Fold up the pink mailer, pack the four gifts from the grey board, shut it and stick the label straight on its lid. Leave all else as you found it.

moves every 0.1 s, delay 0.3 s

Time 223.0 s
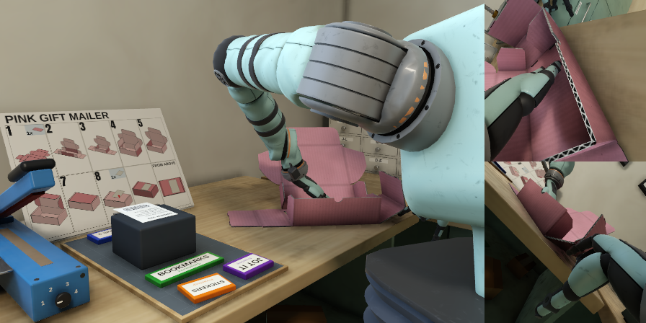C510 R607580487454582534434443549060t513489603i514589604m505537562e707532437 L543578493487599496407486466025t547413562i523380581m504371586e500487438

R497494506499496498500i499500499
R497494506499496499500
R497493505499495499500i500500499
R496492505499494498500
R495491506499494497500
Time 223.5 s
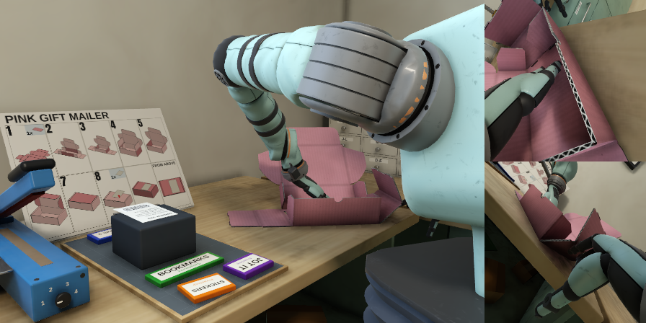C510 R605577490454584528428446544061t513489603i513590603m505537562e706525445 L543578493487599496407486466025t547413562i523380581m504372586e500487438

R493491506499493497500i500501500 Lm501520517
R493491505498493497500i501498501
R493491504498494496500i501496501
R493492504499495496500i501496501 Lm501520516
R493493504499496497500i500496501
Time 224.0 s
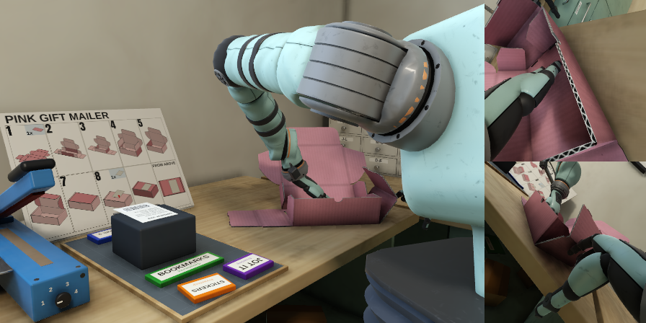C510 R603573493454587521421450536060t513489603i513588603m505537562e703516454 L543578493487599496407486466025t547413562i523380581m504371586e500487438

R493493504499496497500i500496502
R493494503499496497500i500497501 L497506497m501519516
R493495502499497497500
R493495502499498497500
R494495501499498498500
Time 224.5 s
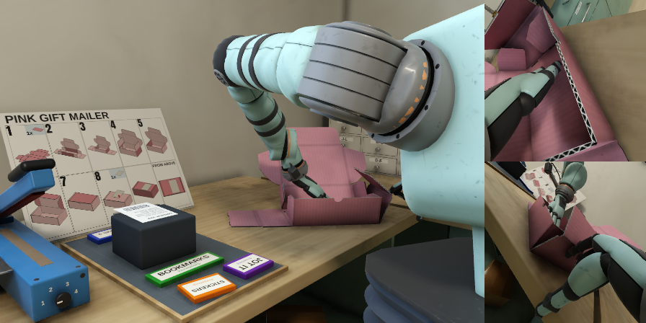C510 R600570496458590515415456530055t513490603i513579606m505537562e698506462 L543578493487599496407486466024t547413562i523380581m504372586e500487438

Ri500503500 Lm501519516
R498498500i500504500
Ri500504499
Ri500504499
Ri500505499
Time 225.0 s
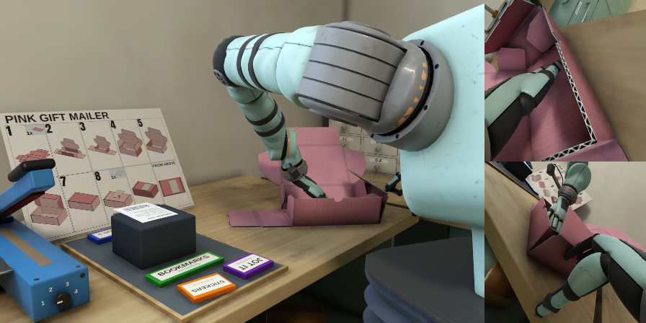C510 R598568496461591512413459527054t513490603i513576606m505537562e695502465 L543578493487599496407486466025t547413562i523380581m504371586e500487438

Ri500505499
Ri500505499
hold
hold
hold
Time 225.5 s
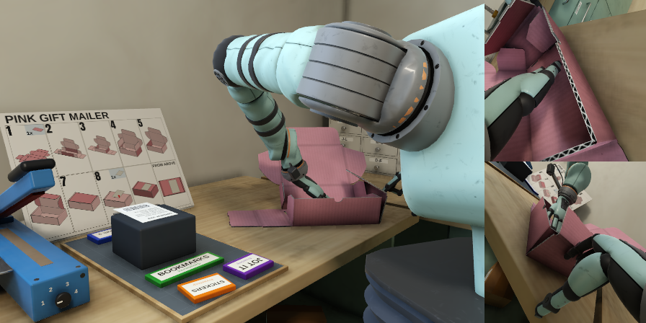C510 R598568496461591512413459527055t513490603i513578606m505537562e695502465 L543578493487599496407486466025t547413562i523380581m504371586e500487438

hold
hold
hold
Lm501519515
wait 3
Lm501519516
hold
hold
Lm501519516
Lm501518516
Ri500502500
hold
hold
Lm501518515
Ri500503499
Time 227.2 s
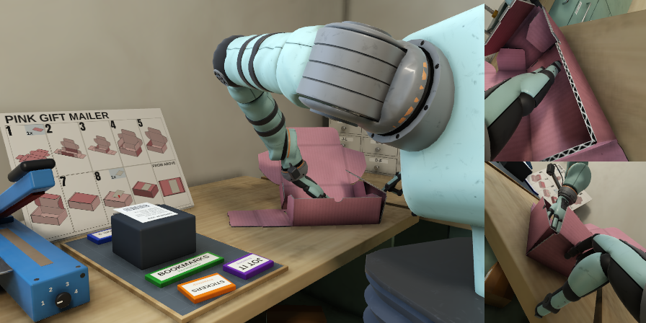C510 R598568496461591512413459527056t513490603i513579606m505537562e695502465 L543578493487599496407486466025t547413562i523380581m504371586e500487438

hold
hold
Lm500518515
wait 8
Ri500502500
hold
Lm501517514
hold
hold
Ri500503499
Lm501517515
hold
hold
hold
hold
hold
hold
Lm501518516
hold
R500499500
R506500501500499499500i500502500
R512502502
R515502502
R516501502500499500500
R515502502500498500500
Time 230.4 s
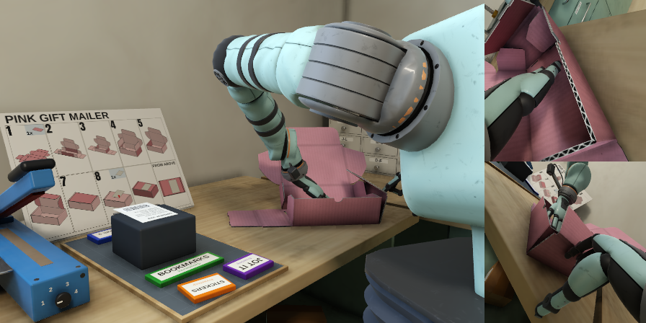C510 R600569497461591512413459527056t513490603i513581606m505537562e697502464 L543578493487599496407486466025t547413562i523380581m504371585e500487438

R514503502500498500500i500504499
R514498504501496502500i500507498 Lm501518515
R514493506501494505500
R514491507501494506500i500505499
R512491507502494507500
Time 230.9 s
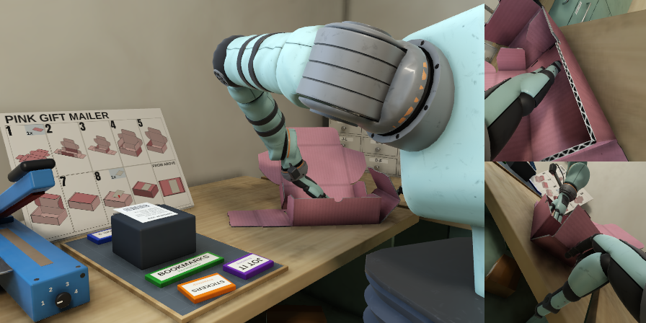C510 R608570498460591511412459524057t513490603i513583605m505537562e702503459 L543578493487599496407486466025t547413562i523380581m504371586e500487438

R505489506502494508500e502512495
R499488505501494508500
R496488503500494509500
R495487503500495509500
R495486504501495509500
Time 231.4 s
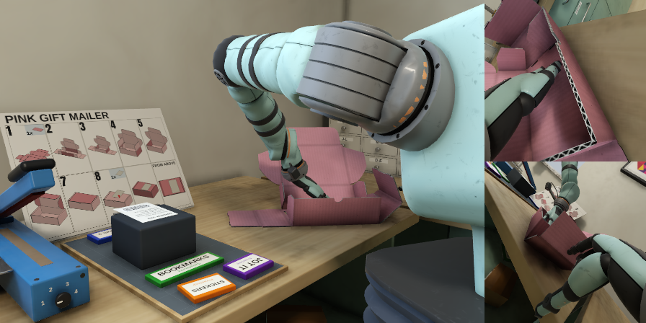C510 R614565502447585508416447512061t513490603i513589604m505537562e704507455 L543578493487599496407486466025t547413562i523380581m504372586e500487438

R495487504501495509500
R496487503501495509500
R497487504501495508500
R497492502500497505500
R498497500500499502500
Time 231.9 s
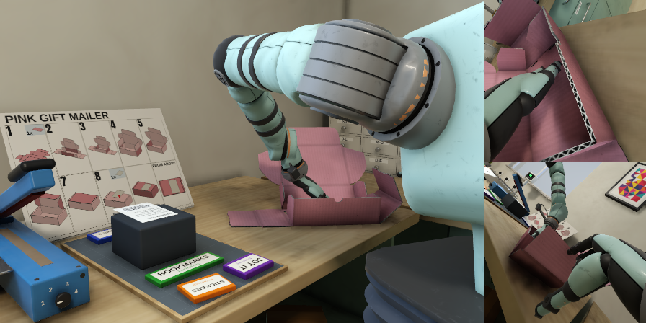C510 R611558504433574502426433503061t513490603i513589604m505537562e702512456 L543578493487599496407486466025t547413562i523380581m504371586e500487438

hold
hold
hold
hold
hold
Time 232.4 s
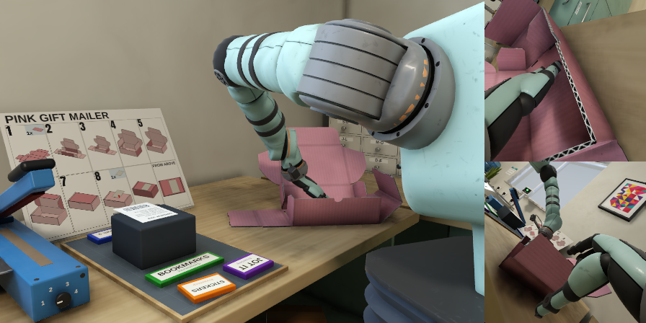C510 R611555505428570500430428500061t513490603i513589604m505537562e701513457 L543578493487599496407486466025t547413562i523380581m504371586e500487438

hold
Rm500500501 Lm501517515
Ri501500500m499501510
Ri503500500m499508527
Ri504500501m498531540
Ri504500500m499550533
Rm499546517
Rm500524503
Rm500511499
Lm500518515
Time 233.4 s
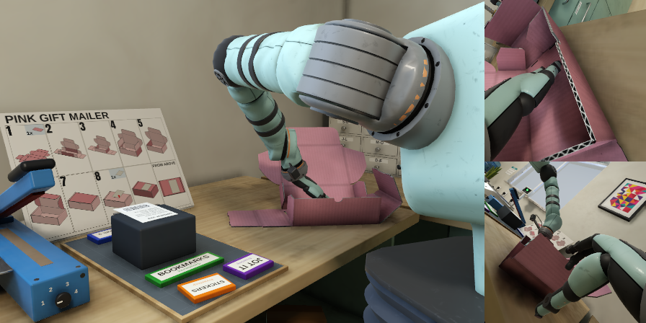C510 R611555505428570500430428500080t513490603i517587605m503579606e701513457 L543578493487599496407486466025t547413562i523380581m504371585e500487438

hold
hold
L498502497
L498496497m501517515
R498498499 L498490498
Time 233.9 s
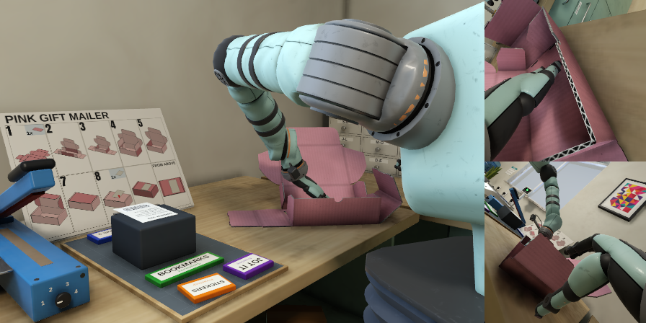C510 R611555505428570500430428500080t513490603i518586605m503589605e701513457 L543578493487599496407486466025t547413562i523380581m503371586e500487438

L498487499m501514511
L499490499m501511508
L500494498m500505503
L500497498499500501500m500490492
Lm499486489
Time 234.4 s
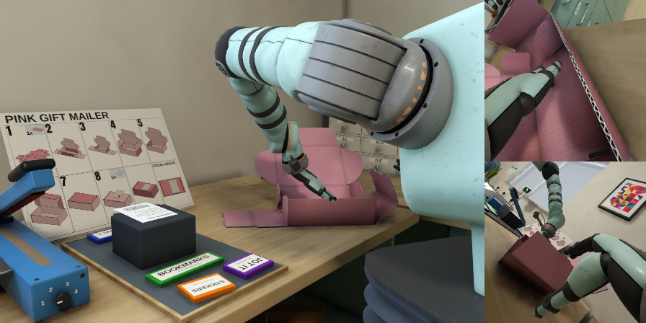C510 R610555505428570500430428500080t513490603i518586605m503589605e701513457 L543574493484599494408483466016t547413562i523380581m504388600e501482438

Lm499487489
L495494501501502499500t499499500m499492492
L489485504502504497500m500494494
L485480505503506496500
L483480505504506496500
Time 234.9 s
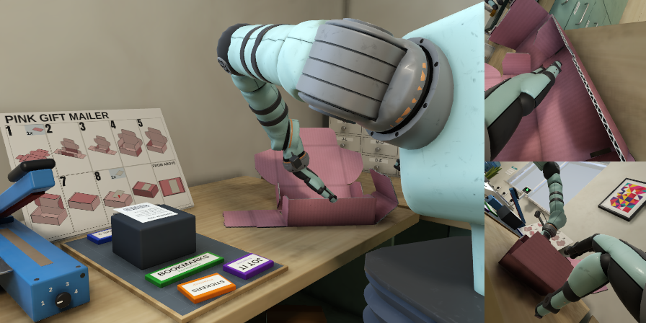C510 R610555505428570500430428500080t513490603i518586605m503589605e701513457 L542572494483598494407482467023t547413562i523380581m504375590e501481438

L484481505504506497500
R500499499 L485481505503506497500t501501500
L488483509503506496500
L492486514504505496500t500501500
L495488517505504496500i500500501
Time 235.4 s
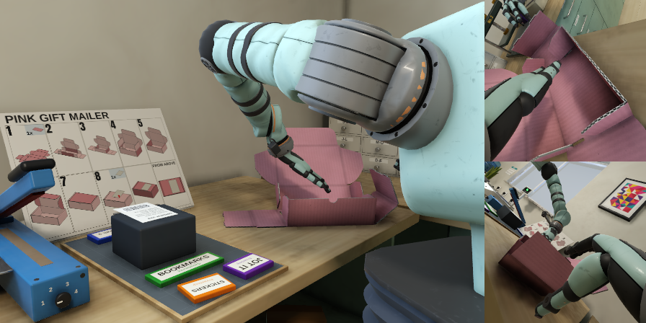C510 R610555505428570500430428500080t513490603i518586605m503589605e701513457 L534562497490599502403491478024t546412562i523380581m504371585e493481434

L496488518505504496500
L496489516505505496500t499499500i500499500
L496488516506505496500t498499500
L496491511505503497500t499499500
L498496503t501500500
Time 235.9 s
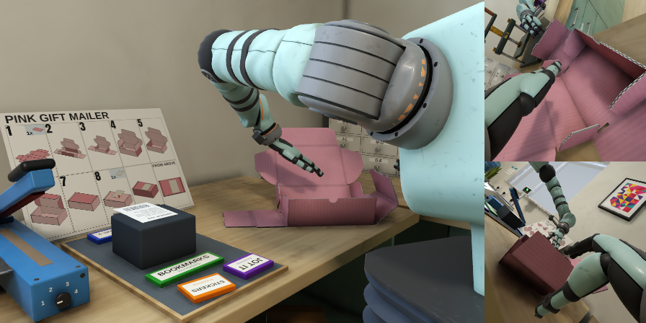C510 R610555505428570500430428500080t513490603i518586605m503589605e701513457 L531555507498599511401500487025t546413562i523380582m504371585e494486435

Li500501500
hold
Li500499499
Lt503502502i500500501m500501501
Lt516518511i498508509m500507506
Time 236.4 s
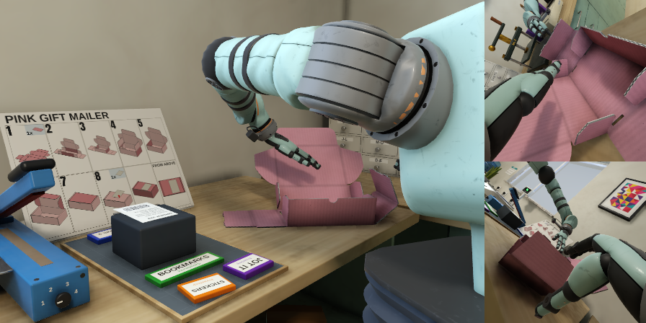C510 R610555505428570500430428500080t513490603i518586605m503589605e701513457 L530554511501599515401503490024t547413562i523380582m504371585e495488436

Lt517543527i496521518m500516513
Lt498566537i496528520m500525515
Lt462579533i497521513m500529512
Lt451563519i498513507m500524508
Lt464537505i499507503m500515504
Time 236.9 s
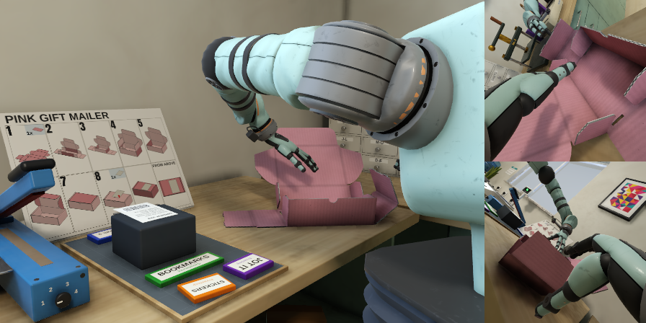C510 R610555505428570500430428500080t513490603i518586605m503589605e701513457 L530554511501599515401503489043t564446585i520396597m504386597e495488436

Lt484518497
Lt491507498
Lt494500500i500502501
L497499498t495492501i500511502m500506500
L492501497501501498500t498486501i500516501m500512500
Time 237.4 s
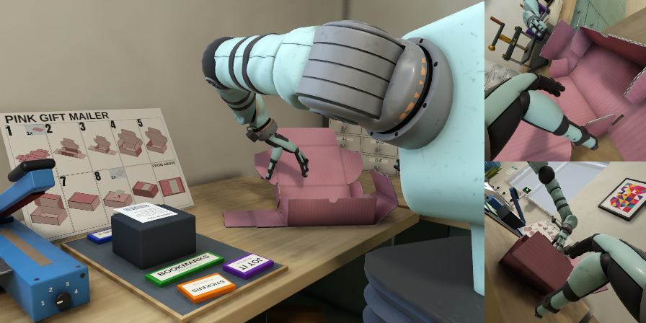C510 R610555505428570500430428500080t513490603i518586605m503589605e701513457 L530554511501599515401503489080t517509604i518411604m504410605e495488436

L489502497502502497500t500487500m500512500
L489503496502502497500t500490500i500510500m500512500
L492504497t500491500i500510500m500512500
L495508497t500494500i500505500m500512500
L498510498t500495500i500504500m500510500
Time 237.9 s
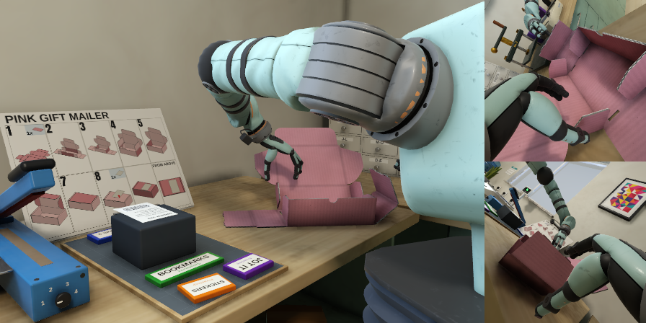C510 R610555505428570500430428500080t513490603i518586605m503589605e701513457 L526555510505598517401507492057t513495605i518427605m504423605e493490435

L500509499t500496500i500504500m500505500
L500509499m499503500
L499509499t500497500
L499506498i500502500m500502500
L500502498t500492499i500506499m500504499
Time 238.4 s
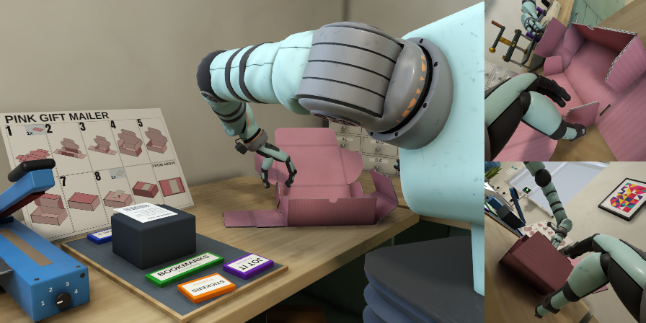C510 R610555505428570500430428500080t513490603i518586605m503589605e701513457 L525561510506598517401507492039t513487605i518436606m504436605e493494435

Lt500498500i500502500m500501500
Li500499500m500499500
Lt500502500
hold
Lt500499500i500501500m500501500
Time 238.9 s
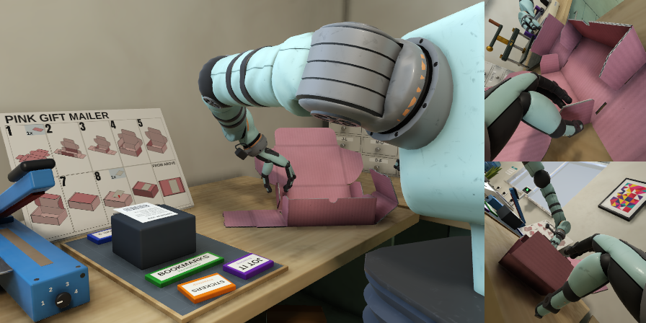C510 R610555505428570500430428500080t513490603i518586605m503589605e701513457 L525563510505598518401507492034t513484605i518437605m503437605e494496435

Lt500495500i500505500m500505500
hold
Lt500495500i500505500m500505500
Lt500495500i500505500m500505500
Lt500496500i500505500m500505500
Lt500496500i500505500m500505500
Lt500496500i500506500m500505500
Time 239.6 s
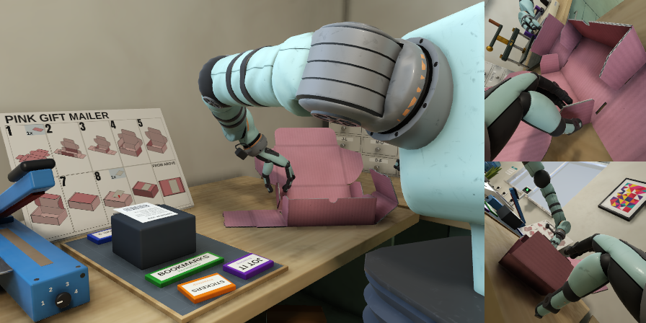C510 R610555505428570500430428500080t513490603i518586605m503589605e701513457 L525563510505598518401507492022t513478605i518443605m503443605e494496435

Lt500495500i500506500m500505500
Lt500495500i500506500m500505500
Lt500495500i500506500m500505500
Lt500495500i500506500m500505500
Lt500495500i500505500m500505500
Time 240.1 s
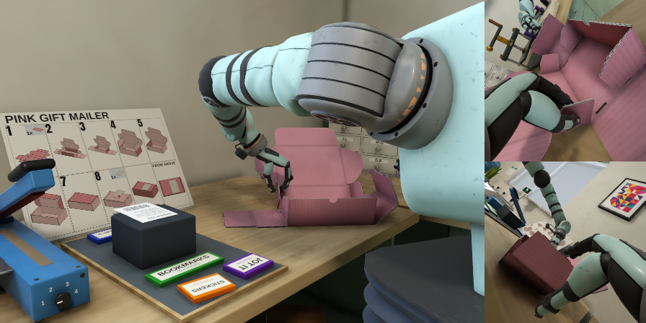C510 R610555505428570500430428500080t513490603i518586605m503589605e701513457 L525563510505598518401507492008t513472605i518452606m503450605e494496435

Lt500495500i500504499m500505500
Lt500492497i499506497m500502498
Lt502481491i499513494m500505496
Lt504470484i498520490m501509494
Lt504470483i497521489
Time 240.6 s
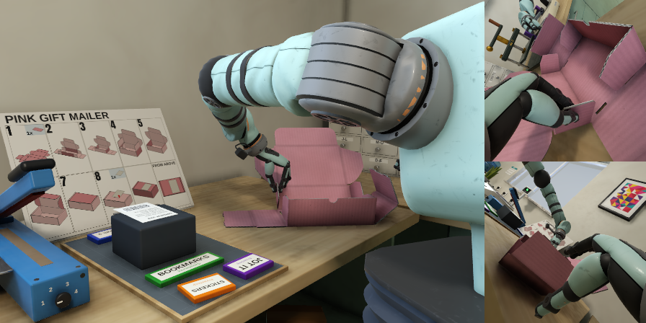C510 R610555505428570500430428500080t513490603i518586605m503589605e701513457 L525563510505598518401507492000t513468605i518457606m503455606e494496435

Lm501510495
hold
hold
hold
L499499498
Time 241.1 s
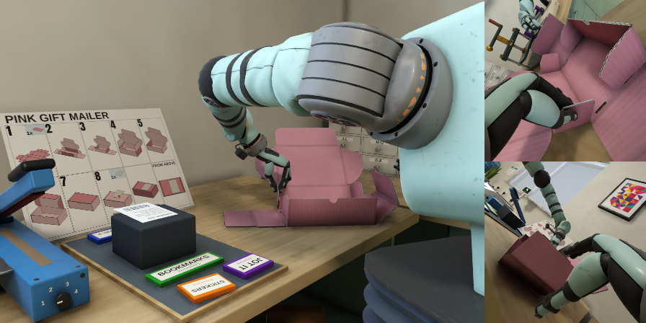C510 R610555505428570500430428500080t513490603i518586605m503589605e701513457 L525563510505598518401507492000t513466604i518457605m505456605e494496435

L499501498
L500502498
L500503498
L500502498
L501502496502499500500
L502503494505497500500
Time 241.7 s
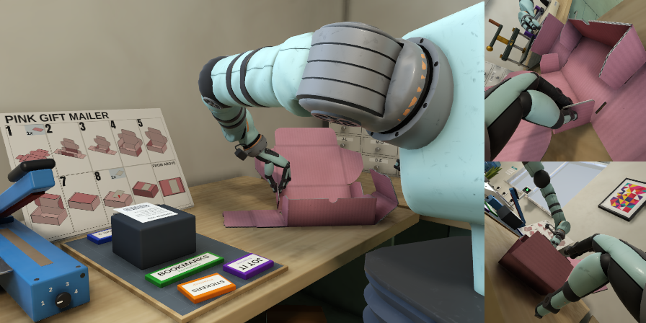C510 R610555505428570500430428500080t513490603i518586605m503589605e701513457 L525563510506598518401507492000t513466604i518457605m505456605e494496435

L502503493505496500500
L502502493505496501500
L503502493505495501500
L504502493506493501500t505471484
L504502493506492501500
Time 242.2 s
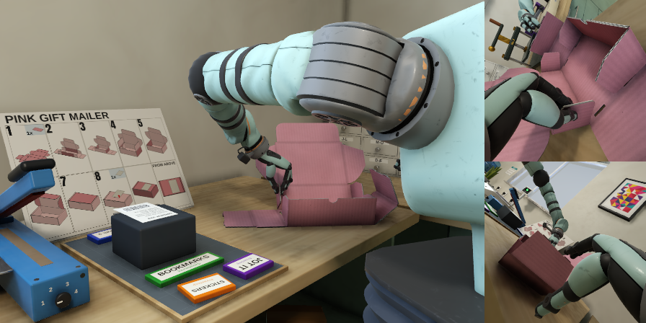C510 R610555505428570500430428500080t513490603i518586605m503589605e701513457 L526564508504597524401507488000t513466604i518457605m505456605e487493431

L504503493505491500500
L504502493504491500500
L504502494503491501500
L504502495503492501500
L503502496502494501500
